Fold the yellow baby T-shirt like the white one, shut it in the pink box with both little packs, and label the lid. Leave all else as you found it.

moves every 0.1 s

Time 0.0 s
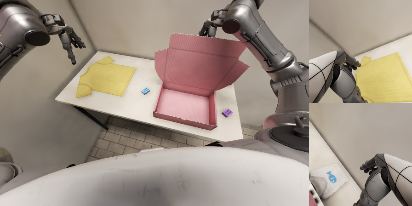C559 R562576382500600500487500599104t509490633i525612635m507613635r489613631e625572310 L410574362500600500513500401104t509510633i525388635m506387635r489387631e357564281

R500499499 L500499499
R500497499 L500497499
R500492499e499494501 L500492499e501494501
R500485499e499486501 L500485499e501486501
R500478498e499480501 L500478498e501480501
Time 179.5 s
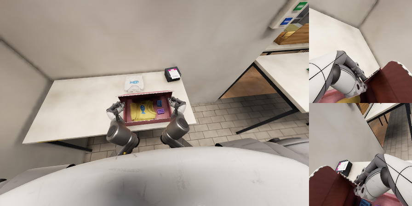C559 R524635337453538580588530538002t516537634i525556636m507556635r489555630e582641233 L449635329529538588594471482003t517462634i525442635m506442637r488448630e420642212

R498511493501498501500t498512496 L502511494501502498500t498488496m500512494
R499511493502498501500t498512496e505496485 L502511494502502498500t498488496m500511494
R499511493t498512496e501496482 L503511494502502499500t498488496m500512493
R499511493501498501500t498512496e499497481 L503511494502502499500t498488497m499512494e498496486
R499511494501498502500t498512496e498497482 L502511494t498488496e503497485
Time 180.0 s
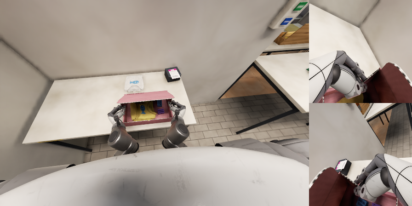C559 R525640334452535580587530540002t516538634i525556636m507556635r489555630e583640225 L449640326530534589593470480003t517462634i525443635m507442637r488448630e419640205

R499511494502498501500t498512497e498497482 L502511494501502499500t498488496e505497483
R499511494502498501500t498512497e498496483 L502511495502502499500t498488496e506496484
R499512494t498512497e498496484 L502511495502502499500t498488497e507496484
R498510495501498501500t498513496e498497488 L502509496t498488497e505497488
Rt498512496 Lt498488497e501498494
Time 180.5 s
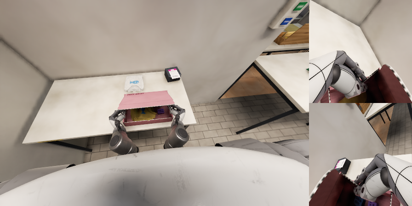C559 R525645332450531581586529542002t516537635i525556636m507556635r489555630e581638217 L450644324531532590593470478003t516462634i525443635m506443637r488448630e423639198

Rt498512496 L501502500500502500500t498488496
Rt498512496 Lt498487496
Rt499512497 Lt498487496
Rt499512497 Lt498487496
Rt499512497 Lt499494498i499503499m500506497
Rt499513496 Lt500501500i500501500m500501500
Rt499513496 Li500499500m500499500r500499500
Rt499513496
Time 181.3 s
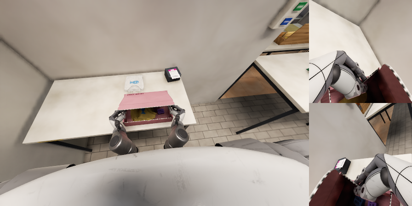C559 R525645332450531581586529542002t516537635i525556636m507556635r489555630e581638216 L450645324532532589593471478006t516464635i525441635m506442637r488448630e423638197

Rt499512496 Lt500501500i500499500m500498500r500498500
Rt499512496 Li500499500r500498500
Rt499512496 Lt499505500i500495500m500495500r500494500
Rt499512497 Lt499507500i500489500m500488499r500492500
Rt499512497 Lt499509500i500485499m500487499r500482501
Rt499513497 Lt499505500i499487499m500486498
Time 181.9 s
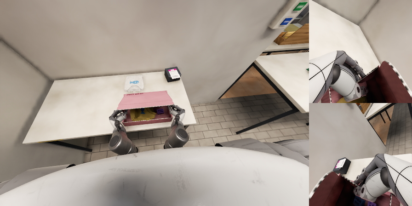C559 R525645332450531581586529542002t516537635i525555636m507556634r489555630e581638216 L450645324532532589593470477025t515470635i525430635m506430636r488437630e422638197

Rt499513496 Lm500491498
Rt499513496 Lt500499500i500501501m500495498
Rt499513496 Li501504501m500499499
Rt499512496 Li501505501m500502500
Rt499512496 Li500505500m500504501
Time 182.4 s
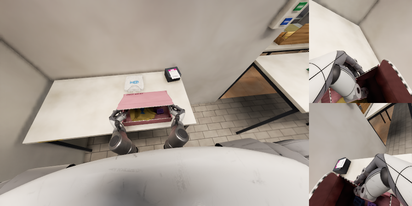C559 R525645332450531581586529542002t516537635i525555636m507556635r489555630e581638217 L450645324532532589593470477033t515472635i525424636m506421634r488427631e422638197

Rt499512496 Lm500505502
Rt499512496 Li500504499m500505501
Rt499512497 Li500504499
Rt499512497 Lm500503500
Rt499513497 Lm500503500
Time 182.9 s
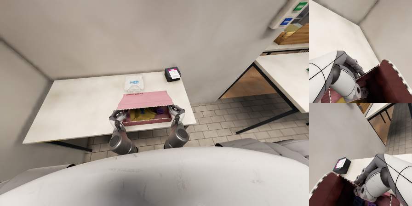C559 R525645332450531581586529542002t516537635i525555636m507556634r489555630e581638217 L450645324532532589593470477029t515472635i525427635m506426636r488427631e422638197

Rt499513496
Rt499513496
Rt499513496
Rt499513496 Li499502500
R500503499501499501500t499513496 L501501499m501502499e505501497
R500505498t499513496e497499492 L501502498i499501500e509500494
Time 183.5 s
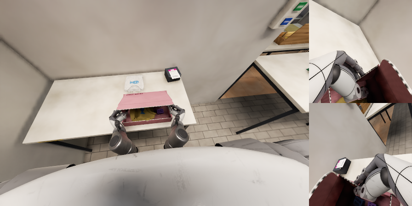C559 R525645332450531581586529542002t516537635i525555636m507556634r489555630e582638216 L450645324532532589593470477028t515472635i525428636m506427636r488427631e423638197

R500507498502500500500t499513496e493498488 L500503498m500501499e510499493
R499507498503500500500t499513496i499493497e493498489 L500504498e509499493
R499507497503499501500t499512496e496498490 L500504498e509499494
R499507498502499501500t499512497e496498490 L500504498
R499507498502499501500t499513496e495497491 L501503498i501501500
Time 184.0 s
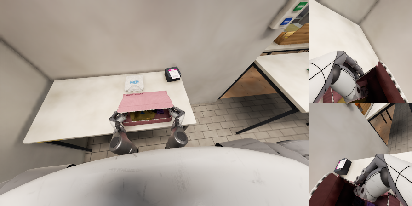C559 R525648331450527583586527543001t516537634i525553635m507555634r489555630e578637211 L450647323532532589593470477028t515472635i524428636m507428635r488427631e427638194

R499508497502499501500t499513496i498495498e495497491 L501503498i501500499
R499507498503499501500t499513496e496498492 L500504499
R499507498503499500500t499513496e493498490 L500504499
R498505499503499501500t499513496e474496480 L500503498
R498506499503499501500t499513496e453493470 L500503498
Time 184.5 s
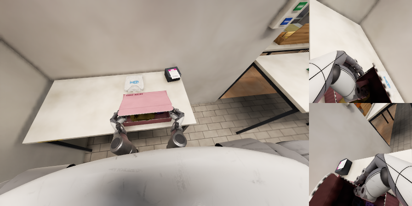C559 R525650330450522584586526545001t516537634i525553635m507555634r489555630e571635205 L450649322532532589593471477028t515472635i525427635m506427635r488427631e427637193

R499507497t499513496e452491471 L500503498i500501500m500501500
R500506497500499500500t499513496e472493484
Rt499513496 L501500500
Rt499513496
Rt499513496
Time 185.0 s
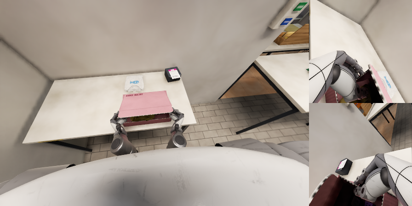C559 R525652330450520584586525545001t516537634i525553635m507555634r489555630e559633197 L450650322532532589593470477028t515472635i525427635m506427635r488427631e427637192

Rt499513496
Rt499513496 Li500502501
Rt499513496 L499498494t500501500i500500501m500499500r500498500e506497491
Rt499513496 L497493481e514490473
Rt499513496 L492490473i499500500e512485465
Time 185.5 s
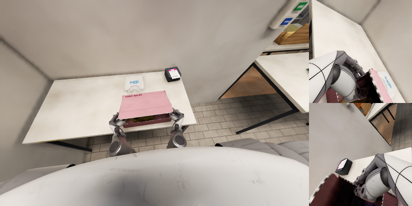C559 R525652330449520584585525545000t516537634i525553635m507555634r489555630e559633197 L449649317533532589593470477031t515472635i525426636m507425636r488426631e430635187

Rt499513497 L486490477500502502500e505485470
Rt499513496i499496499 L476492486500504504500e499487476
Rt499513496 L464494492500506506500i500499500e486487481
Rt499513496 L459494494501507508500t500501499i501499499m500499500r500499500e467486487
Rt499513496 L463494496500508509500
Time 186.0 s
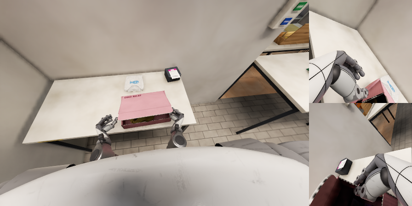C559 R525652330449520584585525546001t516537634i525553635m507556634r489555630e559633197 L434645311538535586592479468031t515473634i525426635m507425635r488425631e424628176

Rt499513496 L474493501500509510500t500502500i500498500r500499500
Rt499513496 L487490509500511512500t500503500i500497500m500498500r500498500
Rt499513496 L496487520500513514500t499504500i500496500m500497500r500497500
Rt499513496 L498484530499514515500i500496500m500496500r500496500e445499541
Rt499513496 L498483538499514515500i500498500e442498553
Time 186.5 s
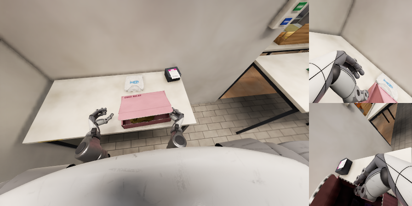C559 R525652330449521584585525546001t516538634i525553635m507556634r489555630e559633197 L429639320547546576585500448040t514477634i525421635m507421635r488421631e399625185

Rt499512496 L498482542499514515500t499503500i500497500m500496500r500496500e444494559
Rt499513496 L499481541500514515500e449489558
Rt499513496 L500482535500514515500t499505500i500495500m500496500r500496500e454483553
Rt499512496 L503484525499514515500t500502500i500498500m500498500r500498500
Rt499512496 L506485515499514515500t499505500i500496500m500496500r500496500
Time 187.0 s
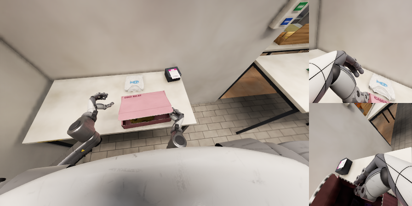C559 R525652330449521584585525545001t516538634i525553635m507556634r489555630e559633197 L429631336550559563567520428048t513481634i525417635m507417635r488416631e374618213

Rt499512496 L511487509499514515500t500502500i500498500m500498500r500498500
Rt499513496 L517489506499514515500t499504500i500496500m500496500r500496500
Rt499513496 L524489506500514514500
Rt499512497 L530489506500514514500e486485540
Rt499512497 L534490506499515515500
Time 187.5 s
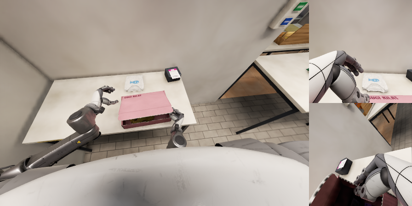C559 R525652330449521584585525545001t516538634i525553635m507556634r489555630e559633197 L440627340547573551540534415057t513486634i525413635m507412635r488412631e364609230

Rt499513496 L537490507499515515500
Rt499513496 L540491507499515515500
Rt499513496i499496499 L541491506499514515500e506494553
Rt499512496 L541491506499514514500e508492554
Rt499512496 L540491505499515514500e511490553
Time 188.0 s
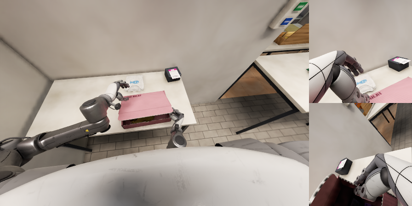C559 R525652330449521584585525545000t516538634i525553635m507556634r489555630e559633197 L460623343537585539507539408057t513486634i525413635m507412635r488412631e365606257

Rt499512496 L540491503499514514500e515491552
Rt499512497 L540491500499512512500e520494548
Rt499513496 L541491495500510510500e525498544
Rt499513496 L543491489500510510500e529500543
Rt499513496 L544491484499510510500e533501542
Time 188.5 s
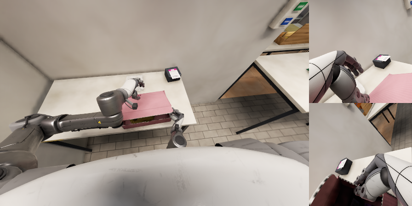C559 R525652330449521584585525545001t516538634i525553635m507556634r489555630e559633197 L478620341527591533482538409057t513486634i525413635m507412635r488412631e377604281

Rt499513496 L543492481499510510500e536501539
Rt499513496i500497499 L540494479499509509500e536501534
Rt499513496 L535496479499508508500e534501528
Rt499513496 L529498478499506507500e532503521
Rt499513496i499498499 L526499477500505505500e530506515
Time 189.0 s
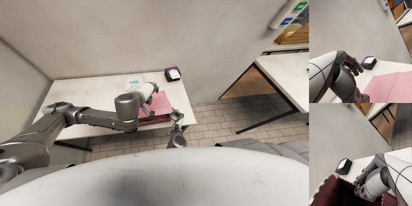C559 R525652329449521584585525545001t516538634i525553635m507556635r489555630e559633196 L497618331516595528464532413057t513486634i525413635m507412635r488412631e395605297

Rt499513496 L523501476500503503500e528509510
Rt499513496 L520502474500503502500
Rt499513496 L515502478500502502500
Rt499513496 L507501488
Rt499513496 L502500496
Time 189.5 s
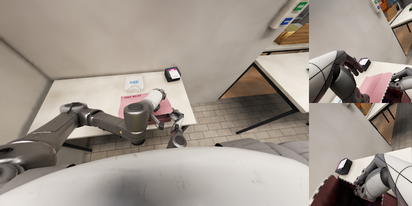C559 R525652330449521584585525545000t516538634i525552635m507556635r489555630e559633197 L505619321514595528459531414057t513486634i525413635m507412635r488412631e406610300

Rt499513496
Rt499513496
Rt499513496 L500500499
Rt499513496 L500502498
Rt499513496 L500504497
Rt499513496 L501505496499501500500
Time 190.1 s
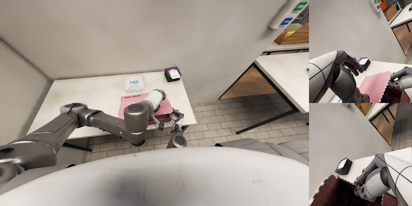C559 R525652330449521584585525546000t516538634i525552635m507556635r489555630e559633197 L505620320514595528459531414057t513486634i525413635m507412635r488412631e406610299

Rt499513496 L501505496
Rt499513496 L500505496
Rt499513496 L500505496
Rt499513496 L500505496
Rt499513496 L501505496501500500500
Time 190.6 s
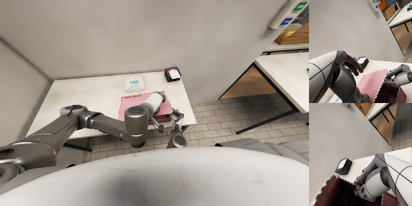C559 R525653330449521584585525545000t516538634i525552635m507556635r489555630e559633197 L505623318514595527458530414057t513485634i525413635m507412635r488412631e406612297

Rt499513496 L501505497t500501500
Rt499513496 L501506497
Rt499513496 L500506497501500499500t500502500e497501497
Rt499513496 L500507497
Rt499513496 L500507497
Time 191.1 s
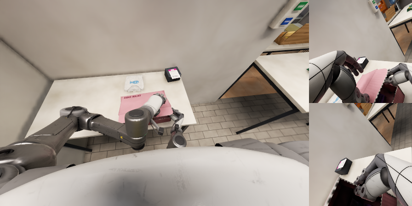C559 R525653330449521584585525546000t516538634i525552635m507556635r489555630e559633197 L506625317515595528458532415056t513485634i525413635m507412635r488412631e405613296

Rt499513496 L500508497t499503501
Rt499513495m499493496 L500508498501500500500
Rt499513496 L500508499
Rt499513496r500501500 L500508499t499503500
Rt499513496 L499508500502500499500t499504500
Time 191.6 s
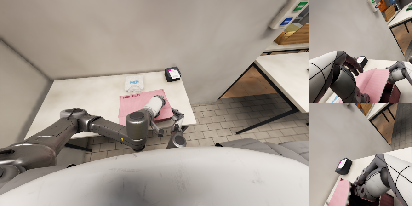C559 R525653330449521584585525546000t516538634i524552635m507556635r489555630e559633197 L506628317515595528458532415056t513485634i525413635m507412635r488412631e405614294

R500499499500500500500t499513496 L500499499500500500500
Rt499513496 L500497499500500500500
Rt499513496
Rt499513496 Lt499505500
Rt499513496
Rt499513496
Rt499515495 L500501499501500500500
Rt500522492i499495498m499491495
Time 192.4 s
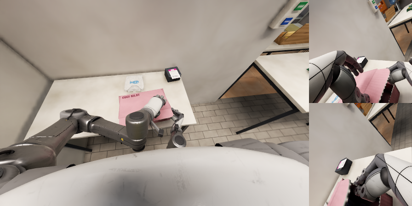C559 R525653330449521584585525545000t516538634i524552635m507556634r489555630e559633197 L506627317515595529458532415057t513485634i525413635m507412635r488412631e405615294

Rt500524491r500499500 Lt499506499
Rt500524491m499490495 L499502499
Rt500524491 L499504499
Rt500524491 L499505499
Rt500524491 L500506499
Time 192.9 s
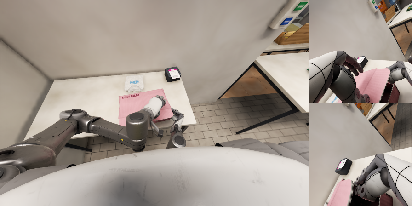C559 R525653330450521584586525545000t516538634i525551635m506556635r489554630e559633197 L506628317515595529458533415057t513486633i525413635m507412635r488412631e404615293

Rt500523491 L500506500t499506501
Rt500523491 L500506500501500500500
Rt499523491 L499505500
Rt499523491
Rt499523491 L499504500
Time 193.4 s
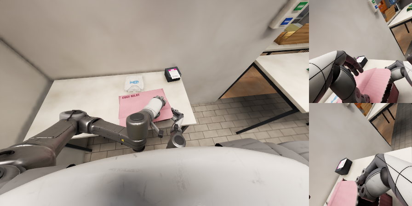C559 R524653330450521584586525545000t516538634i525551635m505556635r489554630e559633197 L506629317515595529458533415058t513486634i525413635m507412635r488412631e404615293

Rt499523491
Rt499523491
Rt499523491
Rt499523491m500489494
Rt499523491
Rt499523492i499496499
Rt499523492 L499505500
Rt499523491 L499506499t499505501
Rt499523491 L499507499
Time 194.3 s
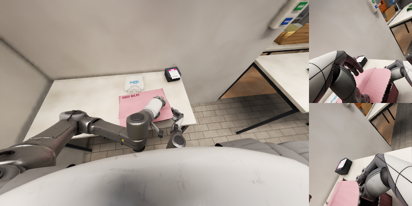C559 R524653330450521584586525545000t517538634i525552635m506557635r489554630e559633197 L506630317515595529458532415057t513486634i525413635m507412635r488412631e404616292

Rt499523491 L500507500
Rt499523491 L499508500t499506500
Rt499523491m500488493 L499508500
Rt498523491 L499508500
Rt498523491 L499507501
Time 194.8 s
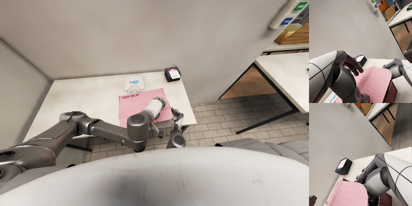C559 R524653330450521584586525545000t517539634i525552635m507556635r489554630e559633197 L506632316515595529458532415057t513486634i525413635m507412635r488412631e404616291

Rt498523491 L499507501
Rt498523491 L499507501
Rt498523491 L499507500
Rt498523491 Le496499499
Rt498523491
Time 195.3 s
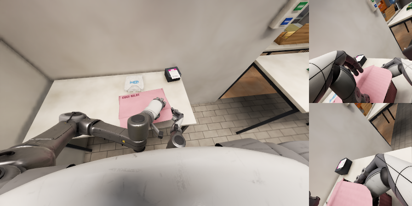C559 R524653330450521584586525545000t517539634i525552635m507556635r489554630e559633197 L506633317515595529458532415057t513486634i525413635m507412635r488412631e403616291

Rt498523491
Rt498523491 Lt499506499
Rt498523491 Lt499507499
Rt498523491
Rt498523491
Rt498523491 Lt499506501
Rt498523491 L499500500
Rt498523491 L499496499
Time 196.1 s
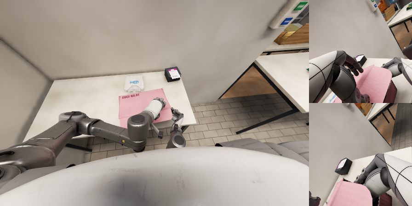C559 R524653330450521584586525545000t517539634i525552635m507556635r489554630e559633197 L506633317515595529458532415057t513486634i525413635m507412635r488412631e403616291

Rt498523491 L500494499
Rt498523491 L500493499t499507500i500499500m500499500r501499500
Rt498523491 L500493498t499509500i500497500m500497500r501497500
Rt498523491m498488493 L500492498t499507500i500498500m500498500r500498500
Rt499523491 L501492498499499500500t499509500i500496500m500496500r500496500
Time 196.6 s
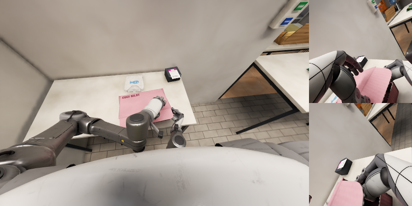C559 R525653330450521584586525545000t517539634i525552635m507556634r489554630e559633197 L506630316515594529458533415064t512490634i525411635m507411635r489410631e404616292

Rt499523491 L501492499498498501500e507496508
Rt498523491m501489494 L501493499497498502500t499509499i500494500m500495500r500494500e508496509
Rt498523491 L501494499497499502500i500496500r500496500
Rt498523491 L501496498497499502500t499508499i500494500m500494500r500494500
Rt498523491 L501498498497499502500i500497500m500496500r500497500
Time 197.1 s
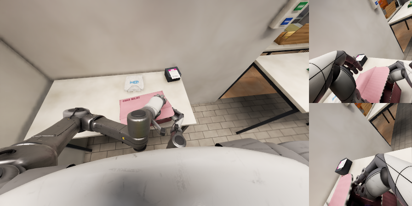C559 R525653330450521584586525545000t517538634i525553635m504555634r489554630e559633197 L506626316512596524460527413080t510501633i525404635m507404635r489403631e408615296

Rt498523491 L502499499498499501500i500494500m500494500r500495500
Rt498523491 L503499499498499501500t500501500i500497500m500497500
Rt498523491 L504500498498499501500i500494500m500494500r500494500
Rt497523491 L504500497498499501500t500498501i500498500m500498500r500497500
Rt497523491 L505501497498499501500t500501501i500495500m500495500r500495500
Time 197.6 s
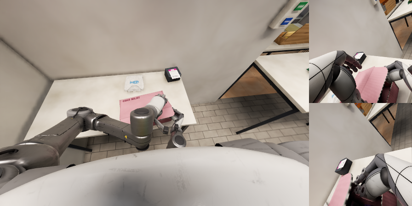C559 R525653330450521584586525545000t517539634i525553635m504555634r489554630e559633197 L507627315509597520461523411091t510503633i525396636m507397635r489396631e412615297

Rt497523491 L506501498498499501500t500500501i500499500m500499500r500499500
Rt497523491 L506501498498499501500t499504500i500496500m500496500r500496500
Rt497523491 L506502497498499501500t499506499i500494500m500493500r500494500
Rt497523491 L504502497499499501500m500493500r500493500
Rt496523491 Lt499504499i500496500
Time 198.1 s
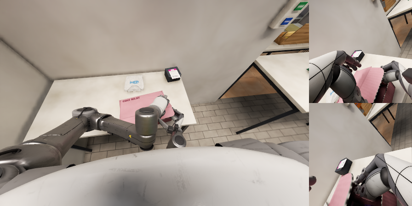C559 R525653330449521584586525545000t517539634i525553635m504555634r489554630e559633197 L510628314507598517462518409104t509509633i525389635m507389636r489388632e416617297

Rt496523491 Lt500503499
Rt496523491i498494498 L500499500t500501500
Rt496523491
Rt496523491
Rt496523491 L500501498
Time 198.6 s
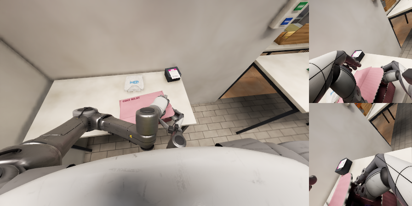C559 R525653330449521584586525545000t517538634i525552635m504555634r489554630e559633197 L510628315507598517462519409104t509511633i525389635m507388636r489387632e417617297

Rt495523491 L500503498t500499501
Rt495524491 L500504499
Rt495523491 L500504499
Rt495523491 Lt500498501
Rt495524491 L500501499
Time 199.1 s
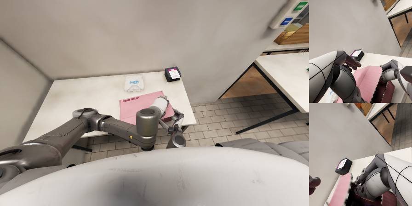C559 R525653330449521584586525545000t517538634i525552635m504555634r489554630e559633197 L510629314507598517462518409104t509512632i525389635m507388636r489387632e416617296

Rt495524491 Lt500497501
Rt494524490
Rt494524490 Lt500496501
Rt494524490 L500497500
Rt494523490 L500494500
Rt494523490 L500495501
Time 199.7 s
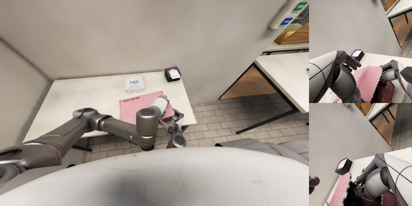C559 R525653330449521584586525545000t517538634i525552635m504555634r489554630e559633197 L510629314507598517462518409104t509511633i525389635m507388636r489387632e416617297

Rt493524491 L500497501
Rt493524491 L500500501
Rt493524491m502490495 L500502500t501496502
Rt493524491 L499503500
Rt493524490 L499503500t501494502
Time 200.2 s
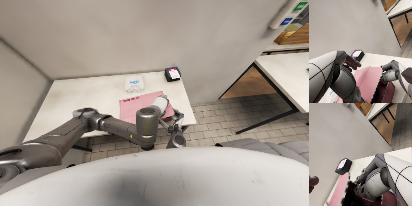C559 R525653330450521584586525545000t517539634i525552635m506555634r489554630e559633197 L510629315507598517462518409104t509512632i525389635m507388636r489387632e416617297

Rt493523491m500492496 L500502500
Rt493523490
Rt493523490 Lt501494502
Rt493523491m498493497
Rt493523491 Lt501493502
Rt493523491 L500496500e499496504
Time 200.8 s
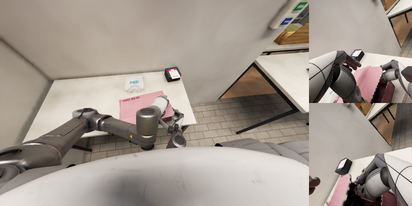C559 R525653330449521584585525545000t517539634i525553635m506555634r489554630e559633197 L510629315507598517462518409104t509511633i525389635m507388636r489387632e416617296

Rt493523491m499491496 L500491500e501494507
Rt493523491m500491495 L500490500t501493502e501496505
Rt493523491 L500494501
Rt493523491
Rt493523491m499492496
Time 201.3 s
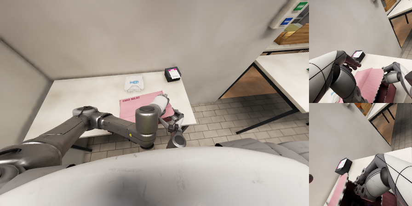C559 R525653330449521584586525545000t517539634i525552635m507555634r489554630e559633197 L510626315507598517462518409102t509506634i525389635m507388636r489387632e417616298

Rt493523491 L500502499t500499501
Rt493523491 L500503499
Rt493523491 L500503499t500501500
Rt493523491 L499503499t500502500
Rt493523491 L499504498t500503500
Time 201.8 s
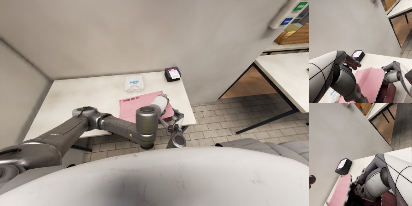C559 R525653330449521584585525545000t517539634i525552635m507555634r489554630e559633197 L510628315507598517462518409101t509506634i525389635m507388636r489387632e416616297

Rt493523491 L500503498t500503499
Rt493523491 L500502499t499504499
Rt493523490
Rt493523490 L500500499t499504499
Rt493523490
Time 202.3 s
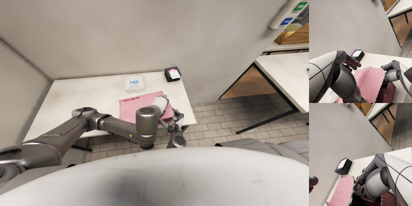C559 R525653330449521584586525545000t517539634i525552635m507555634r489554630e559633197 L510629315507598517462518409104t509511633i525389635m507388636r489387632e416616297

Rt493523491 Lt500503499
Rt496520493i499496498m499493497
Rt497508498i500498500m500497499
Rt500500499i500501500m500501500
Rt500500499r500501500
Rt500499500i499501500m500501500r500502500
Rm500501500r500502500 Lt500499500
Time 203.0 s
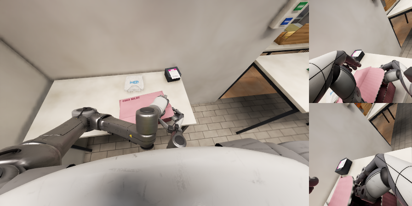C559 R525653330449521584585525546003t516537634i525554635m507557634r489555630e559633197 L510629315507598517462518409104t508512632i525389635m507388636r489387632e416616297

Rt500498500i500502500m500502500r500503500
Rt499495500i501510501m500508500r500508500 Lt500498501
Rt499492500i500515500m500513500r500512501
Rt499493500i500514499m499513500 Lt500497501
Rt499497500i500508499m500507501r500508501
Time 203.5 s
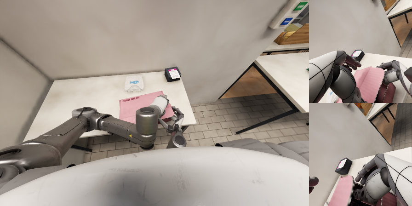C559 R525653330449521584585525546023t515529634i525568635m507569634r489567631e559633197 L510629315507598517462518409104t509512633i525389635m507388636r489387632e416616297

Ri500503500m500501501
Rt500502501 Lt500497501
R502499495500498500500t500502500
R503497490500496500500e508495490
R505496487500495500500e512493488 Lt500497501
